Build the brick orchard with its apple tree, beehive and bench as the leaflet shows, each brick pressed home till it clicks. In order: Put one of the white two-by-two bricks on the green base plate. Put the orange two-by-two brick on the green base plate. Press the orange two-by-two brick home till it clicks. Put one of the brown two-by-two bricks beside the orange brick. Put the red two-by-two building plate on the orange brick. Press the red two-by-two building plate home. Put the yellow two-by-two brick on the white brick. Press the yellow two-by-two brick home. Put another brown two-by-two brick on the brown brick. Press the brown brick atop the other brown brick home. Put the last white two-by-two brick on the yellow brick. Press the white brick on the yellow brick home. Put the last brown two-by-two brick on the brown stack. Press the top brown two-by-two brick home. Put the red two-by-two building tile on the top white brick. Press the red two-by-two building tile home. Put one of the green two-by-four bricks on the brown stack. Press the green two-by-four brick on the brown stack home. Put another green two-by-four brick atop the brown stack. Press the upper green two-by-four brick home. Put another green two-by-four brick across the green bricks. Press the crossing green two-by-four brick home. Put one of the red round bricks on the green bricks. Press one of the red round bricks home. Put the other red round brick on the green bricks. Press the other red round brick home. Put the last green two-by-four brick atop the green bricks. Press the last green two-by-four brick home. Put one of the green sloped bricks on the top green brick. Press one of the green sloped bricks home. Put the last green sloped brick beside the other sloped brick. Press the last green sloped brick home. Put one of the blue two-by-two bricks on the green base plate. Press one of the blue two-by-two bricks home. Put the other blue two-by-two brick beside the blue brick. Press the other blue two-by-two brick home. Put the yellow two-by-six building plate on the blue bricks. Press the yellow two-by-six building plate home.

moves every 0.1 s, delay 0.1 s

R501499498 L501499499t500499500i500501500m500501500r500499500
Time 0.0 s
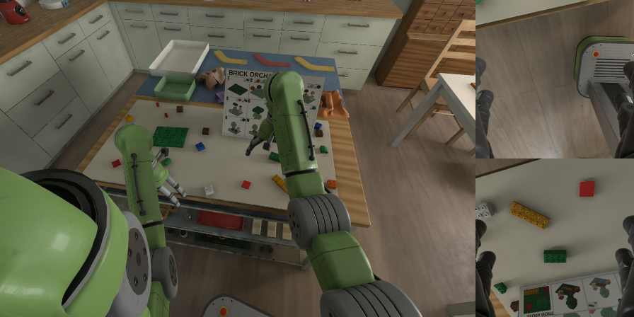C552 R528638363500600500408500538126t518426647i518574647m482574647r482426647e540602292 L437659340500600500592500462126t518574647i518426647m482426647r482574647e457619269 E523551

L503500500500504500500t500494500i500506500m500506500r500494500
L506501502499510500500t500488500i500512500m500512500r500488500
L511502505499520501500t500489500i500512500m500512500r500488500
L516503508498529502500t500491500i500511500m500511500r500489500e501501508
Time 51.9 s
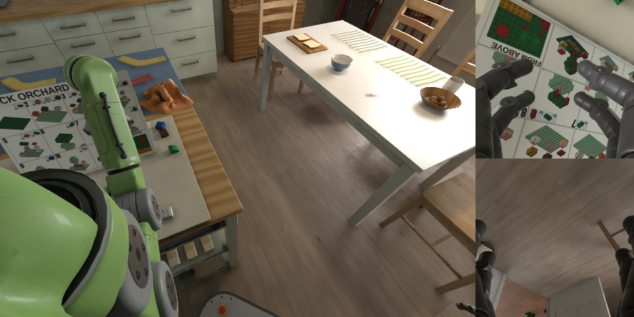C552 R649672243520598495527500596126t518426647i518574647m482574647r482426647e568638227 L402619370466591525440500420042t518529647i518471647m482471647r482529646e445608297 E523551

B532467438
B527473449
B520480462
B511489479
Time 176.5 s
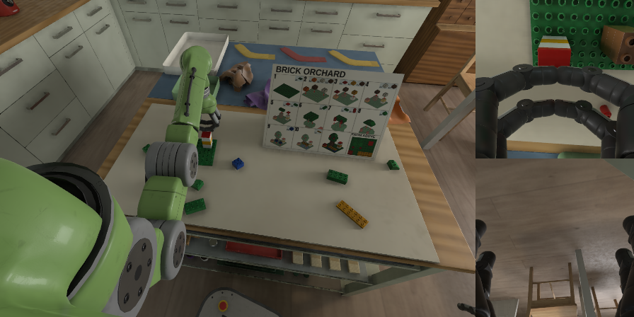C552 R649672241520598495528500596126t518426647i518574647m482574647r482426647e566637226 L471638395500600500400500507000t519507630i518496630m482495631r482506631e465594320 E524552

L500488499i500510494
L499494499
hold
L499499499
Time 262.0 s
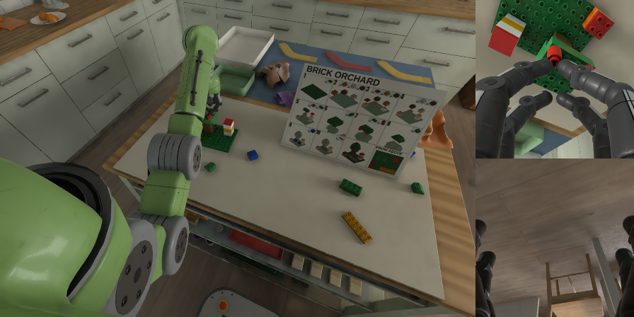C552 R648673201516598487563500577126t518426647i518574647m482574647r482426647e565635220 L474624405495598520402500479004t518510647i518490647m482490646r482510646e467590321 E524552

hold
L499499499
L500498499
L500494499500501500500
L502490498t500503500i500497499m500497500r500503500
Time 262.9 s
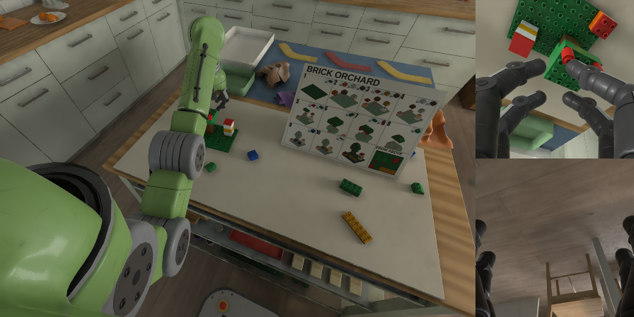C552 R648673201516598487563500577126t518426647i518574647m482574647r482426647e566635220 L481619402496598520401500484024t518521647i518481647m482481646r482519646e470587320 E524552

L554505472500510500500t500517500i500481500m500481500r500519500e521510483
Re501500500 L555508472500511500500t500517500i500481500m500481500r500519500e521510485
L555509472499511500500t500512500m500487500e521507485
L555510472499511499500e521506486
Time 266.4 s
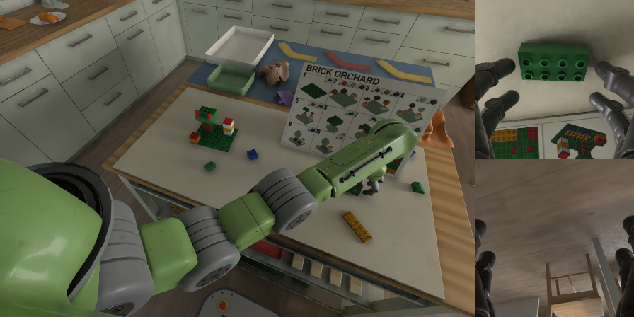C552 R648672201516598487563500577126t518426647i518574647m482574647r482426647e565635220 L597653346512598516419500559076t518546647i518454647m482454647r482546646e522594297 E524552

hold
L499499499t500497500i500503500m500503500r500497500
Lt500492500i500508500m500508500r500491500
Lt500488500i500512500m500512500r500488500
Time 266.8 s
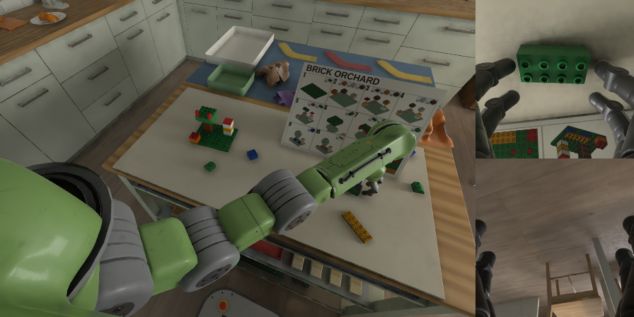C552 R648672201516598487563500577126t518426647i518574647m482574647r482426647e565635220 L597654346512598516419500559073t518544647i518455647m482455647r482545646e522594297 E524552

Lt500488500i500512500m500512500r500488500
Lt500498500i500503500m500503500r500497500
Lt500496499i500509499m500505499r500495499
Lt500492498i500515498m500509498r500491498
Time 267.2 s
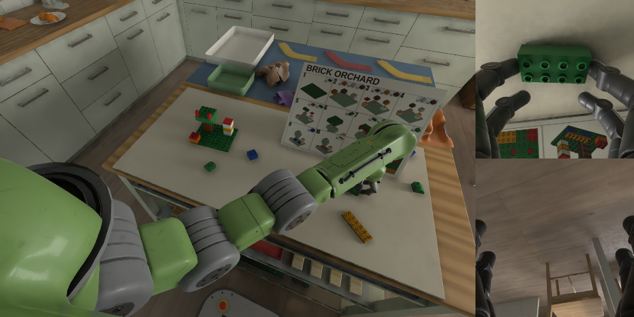C552 R648672201516598487563500577126t518426647i518574647m482574647r482426647e565635220 L597654346512598516419500559061t518538647i518461647m482466647r482534646e522594297 E524552

hold
Lt500487498i500517497m500510498r500490498
hold
hold
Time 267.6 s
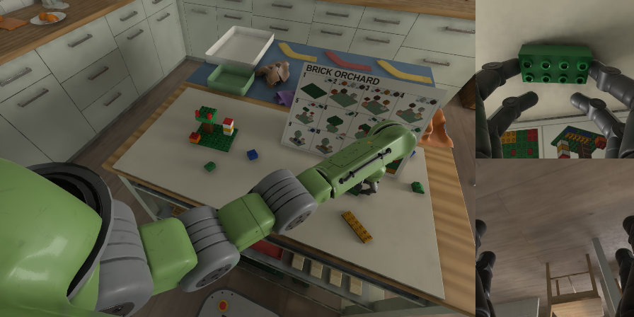C552 R648672201516598487563500577126t518426647i518574647m482574647r482426647e565635220 L597654346512598516419500559059t518537647i518462647m482477644r482522644e522594297 E524552

hold
hold
L498493500
L496487501
L488478506e493499502
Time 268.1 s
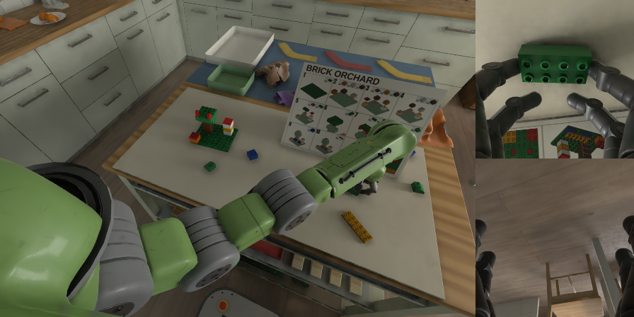C552 R648672201516598487563500577126t518426647i518574647m482574647r482426647e565635220 L597652346512598516419500559059t518537647i518462647m482479644r482521644e521593297 E524552

L477472512500499500500e487500504
L464471522500497500500e481502508
L452475529500496500500
L445479533500496500500
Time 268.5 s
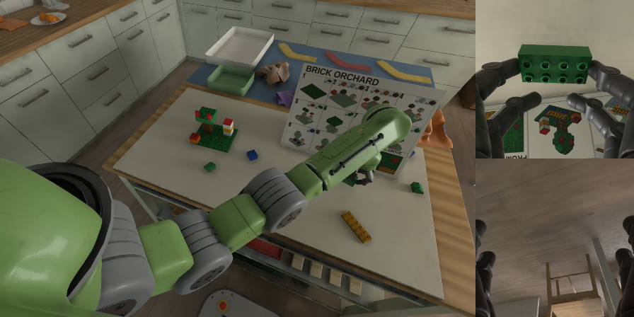C552 R648673201516598487563500577126t518426647i518574647m482574647r482426647e564635220 L588643351513598517418501557059t518537647i518462647m482479644r482521644e516595299 E524552

L444481534499496500500
L444482535499496501500
L443483535500496501500
L442483535500496501500
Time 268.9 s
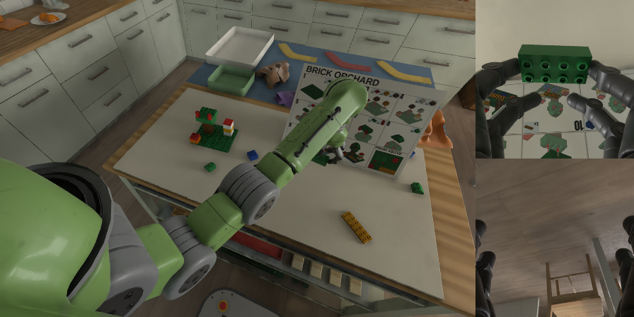C552 R648673201516598487563500577126t518426647i518574647m482574647r482426647e565635220 L563635367512598517415501552059t518537647i518462647m482479644r482521644e501596305 E524552

L442483535500495501500
L442484535500495500500
L443485535499496500500
L444485535499496501500
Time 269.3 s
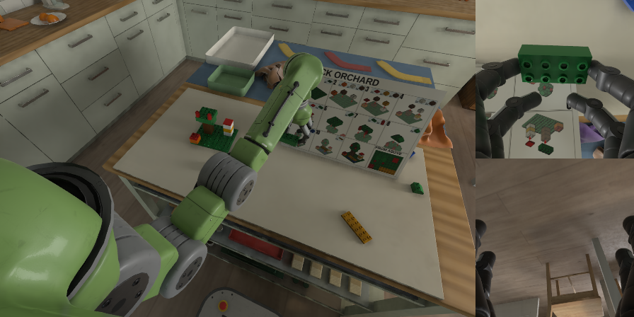C552 R648673201516598487563500577126t518426647i518574647m482574647r482426647e565635220 L539628382511598518411502546059t518537647i518462647m482479644r482521644e491594311 E524552

L443485535500496501500
L443486534500496500500
L443486534500496500500e478490522
L443486534500496500500e478489523
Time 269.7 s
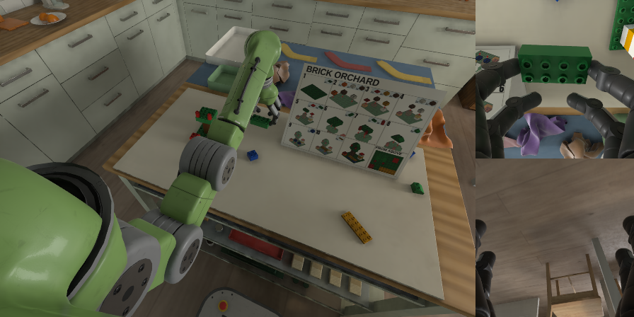C552 R648673201516598487563500577126t518426647i518574647m482574647r482426647e565635220 L518623395510598517409502542059t518537647i518462647m482479644r482521644e484589318 E524552

L443486535501496500500e477486524
L443487535501496500500e477483524
L444491533501495500500e476484524
L447497529501496500500e477489520
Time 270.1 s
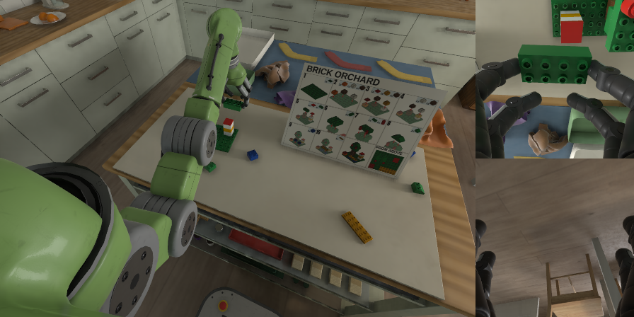C552 R648673201516598487563500577126t518426647i518574647m482574647r482426647e565635220 L495617410509598518407502537059t518537647i518462647m482479644r482521644e474583328 E524552

L453505521501497500500e479497515
Re501500500 L465515505501497501500e484512502
Re500498500 L478522490e490525490
L489519485
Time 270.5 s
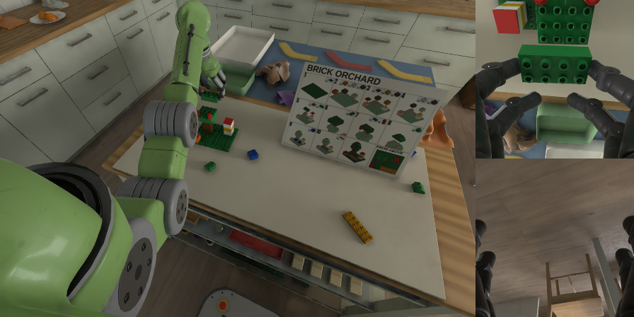C552 R648672200516598487563500577126t518426647i518574647m482574647r482426647e566634219 L474620418508598518405502532059t518537647i518462647m482479644r482521644e464584332 E524552

L495512488
L498505493500500500500
hold
hold
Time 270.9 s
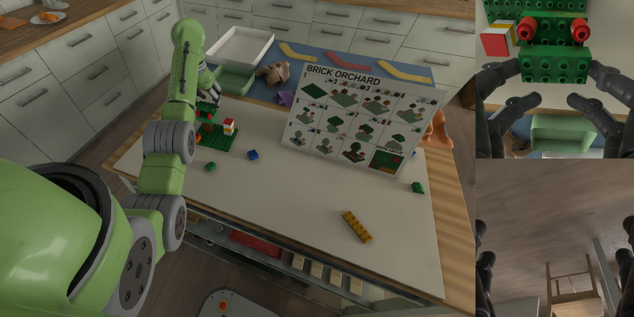C552 R648672201516598487563500577126t518426647i518574647m482574647r482426647e565634220 L472625414508598519405502531059t518537647i518462647m482479644r482521644e463588330 E524552

L500500499
hold
hold
hold
L500500498
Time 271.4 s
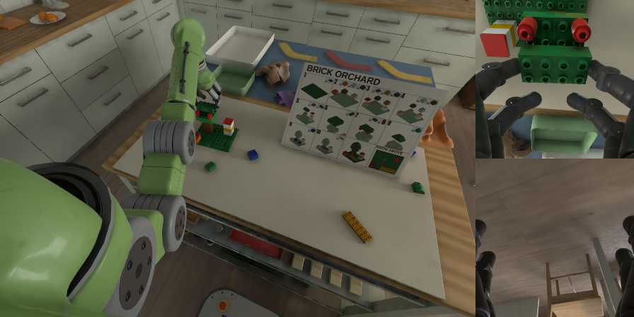C552 R648672201516598487563500577126t518426647i518574647m482574647r482426647e565634220 L472625414508598519405502531059t518537647i518462647m482479644r482521644e463588329 E524552

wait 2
L500499499
hold
L500500498
L499502496
L498503495500499500500
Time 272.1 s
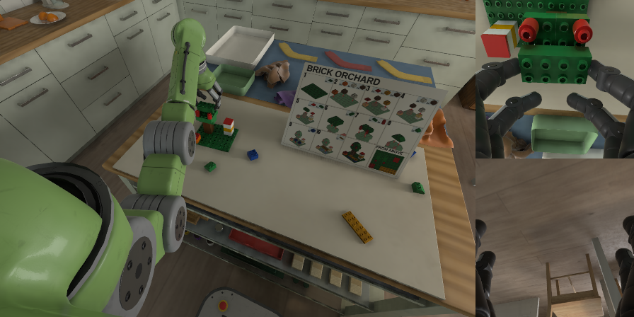C552 R648672201516598487563500577126t518426647i518574647m482574647r482426647e565634220 L472625414508598519405502531059t518537647i518462647m482479644r482521644e464589329 E524552

L498502496
L499501498
L500501499
L500502499
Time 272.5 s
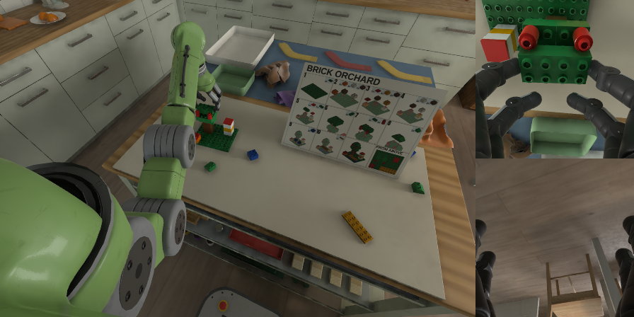C552 R648672201516598487563500577126t518426647i518574647m482574647r482426647e565634220 L472626413508598519405502531059t518537647i518462647m482479644r482521644e463590328 E524552

L500503499
L499503499
hold
hold
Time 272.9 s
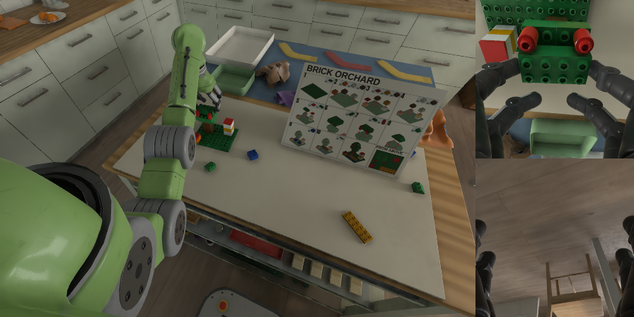C552 R648672201516598487563500577126t518426647i518574647m482574647r482426647e565634220 L472627413508598519405502531059t518537647i518462647m482479644r482521644e463590328 E524552

hold
Lt500494499i500509499
L500501499t500501500i500501500
Li500499500m500499500r500501500
Lt500501500i500498500m500498500r500502500
L499500499t500502500i500498500m500497500r500503500
Lt500503500i500497500m500496500r500504500
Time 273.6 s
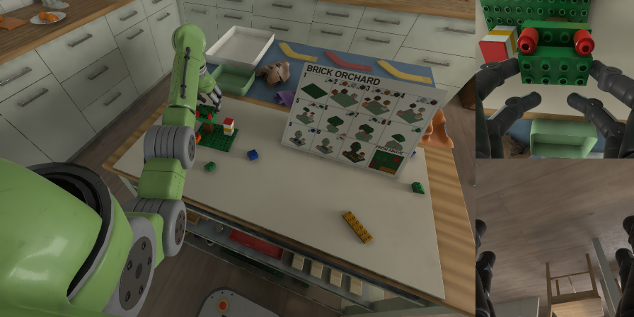C552 R648672201516598487563500577126t518426647i518574647m482574647r482426647e565634220 L472628413508598518405502531063t518539647i518460647m482478644r482522644e463591328 E524552

Lt500508500i500493500m500486502r500514502
Lt500505500i500494500m500483502r500517502
Lt500501500i500497500m500485502r500515502
Li500501500m500491501r500509501
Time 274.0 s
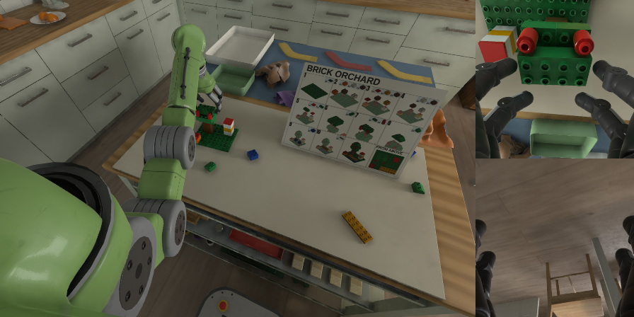C552 R648672201516598487563500577126t518426647i518574647m482574647r482426647e565634220 L472628413508598518405502531075t518545647i518454647m482464646r482536646e463591328 E524552

L500496499501500500500i500503500
L500490499
L500486499t500495500i500505500m500507500r500493500
L500485499501500501500t500489500i500509500m500512500r500488500
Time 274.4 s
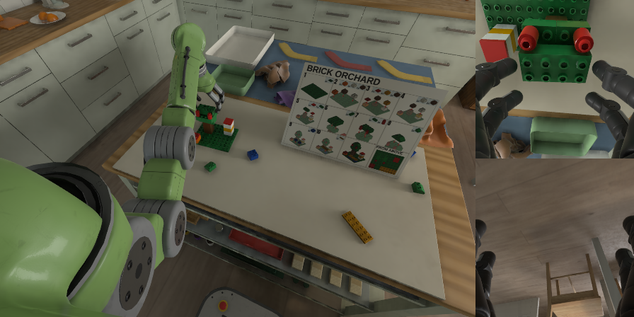C552 R648672201516598487563500577126t518426647i518574647m482574647r482426647e565634220 L472625413508598519405502531071t518543647i518457647m482458647r482542646e464589328 E524552

L500489499t500488500i500512500m500512500r500488500
Lt500488500i500512500m500512500r500488500
Lt500488500i500512500m500512500r500488500
L499499499t500488500i500512500m500512500r500489500
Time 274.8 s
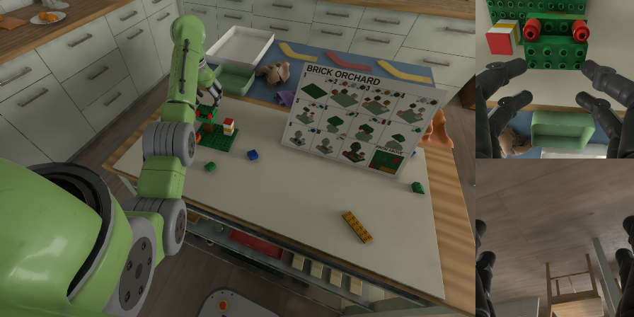C552 R648672201516598487563500577126t518426647i518574647m482574647r482426647e565634220 L472622413507598520405500531044t518529647i518469647m482472647r482528647e464588328 E524552

Lt500494500i500506500m500505500r500495500
Lt500494500i500506500m500506500r500495500
Lt500494500i500506500m500506500r500495500
Lr500495500
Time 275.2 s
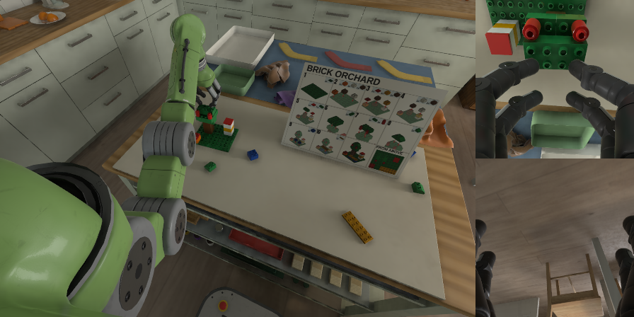C552 R648672201516598487563500577126t518426647i518574647m482574647r482426647e565634220 L472622413507598520405500531024t518519647i518478647m482481647r482519647e464588328 E524552

Lt500494500i500506500m500506500r500495500
Lt500495500i500506500m500506500r500495500
Lt500495500i500506500m500506500r500495500
Lt500494500i500506500m500506500r500495500
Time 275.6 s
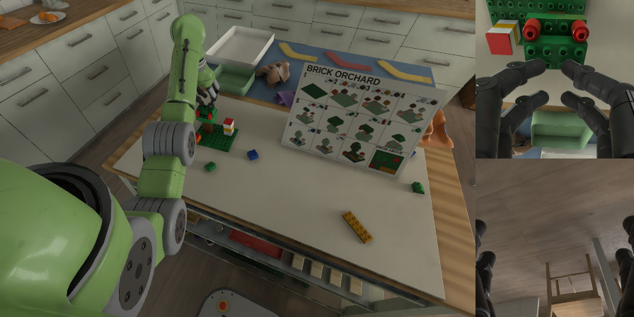C552 R648672201516598487563500577126t518426647i518574647m482574647r482426647e565634220 L472622413507598520405500531010t518511647i518486647m482488647r482513647e464588328 E524552

Lt500495500i500506500m500506500r500495500
Lt500495500i500506500m500505500r500495500
L500501499i500506500r500495500
L500502499t500496499i500505498m500506498r500495498
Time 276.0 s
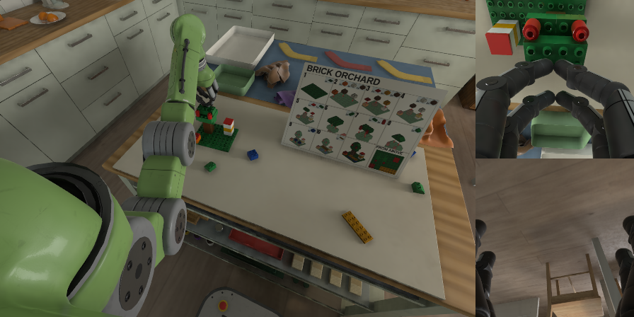C552 R648672201516598487563500577126t518426647i518574647m482574647r482426647e565634220 L472622413507598520405500531000t518506647i518492647m482494647r482508647e464588328 E524552

L499504499t500493497i500510496m500510496r500491496
L499506499t500492496i500512494m500512494r500489495
L499509499t500490495i500514493m500514492r500486493
L500512499t500489495i500516493m500516492r500484493
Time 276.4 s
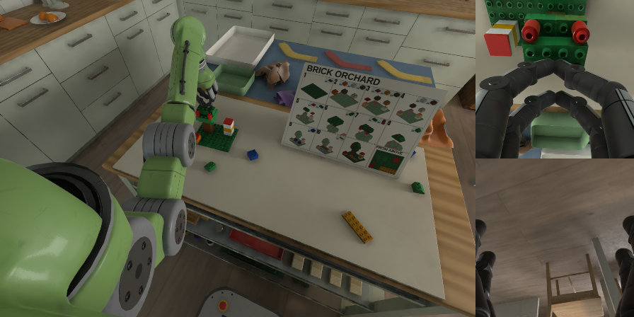C552 R648672201516598487563500577126t518426647i518574647m482574647r482426647e565634220 L472623413507598521405500531000t518504647i518493647m482496647r482507647e464589328 E524552

L500514499t501488494i500518491m500517491r500482491
L500516500
L500517500
hold
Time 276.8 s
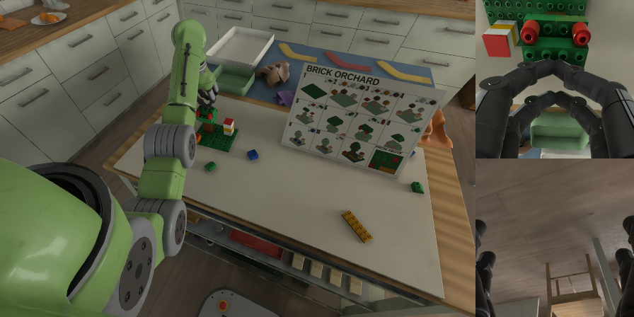C552 R648673201516598487563500577126t518426647i518574647m482574647r482426647e565634221 L472624414507598521405500531000t518503646i518493646m482496647r482506646e464590329 E524552

L500512499
L499506499
L499501498
L499496498
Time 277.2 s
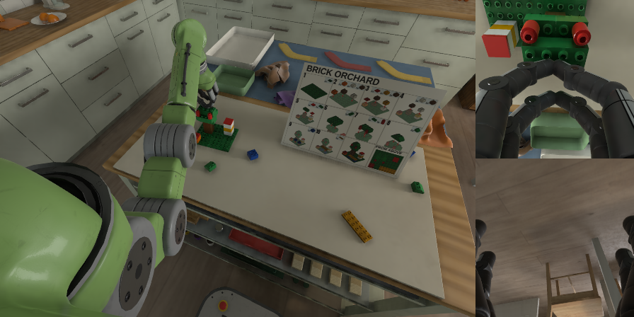C552 R648673201516598487563500577126t518426647i518574647m482574647r482426647e565634220 L472624413507598520405500531000t518503646i518493646m482496647r482506646e464589328 E524552

L500494498t500489495
L500494498t500490496i500515493m500515493r500485493
Lt500489495i500517492m500516492r500484492
Li500518491m500517491r500483491
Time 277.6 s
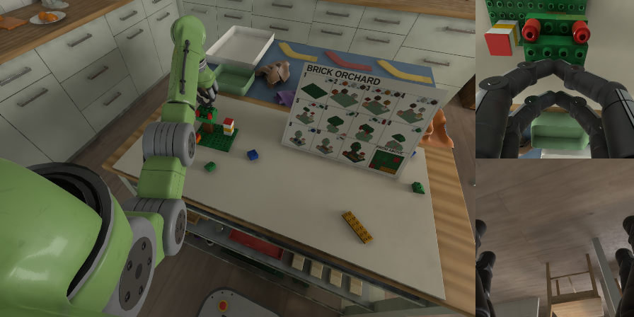C552 R648672201516598487563500577126t518426647i518574647m482574647r482426647e565634220 L472622413507598520405500531000t518504647i518493647m482496647r482506647e464588328 E524552

Li500517492m500516491r500484492
hold
L499499499m500517491
L499499499t500489494i500518491r500483491
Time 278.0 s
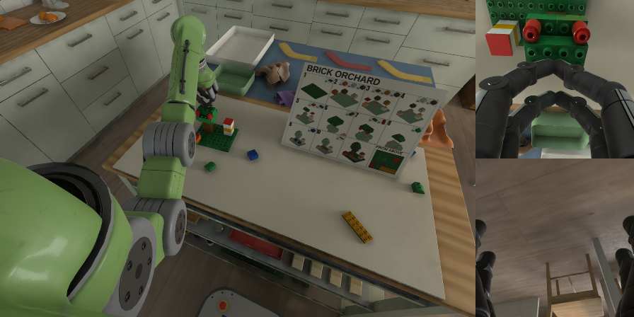C552 R648672201516598487563500577126t518426647i518574647m482574647r482426647e565634220 L472622413507598520405500531000t518504647i518493647m482496647r482506646e464588328 E524552

Lr500483491
hold
Lr500483492
L499500500
hold
L499500499
L500501499500501500500
